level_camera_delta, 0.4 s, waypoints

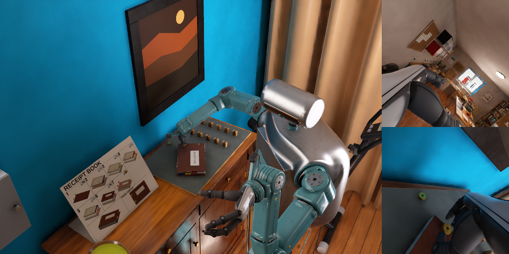R -86 1284 1599, 0 100 0, -3 0 100, 16, tips 17 25 107, 17 70 108, 6 44 75. L 17 728 636, -99 0 -11, -11 0 99, 96, tips 15 12 123, 21 -106 124, 4 -106 125. Base. Camera 1339, -2 59 81, 100 3 0

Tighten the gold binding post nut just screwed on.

R506498506499420499499t500500501i500500500m500500500 L500500500 B500500500
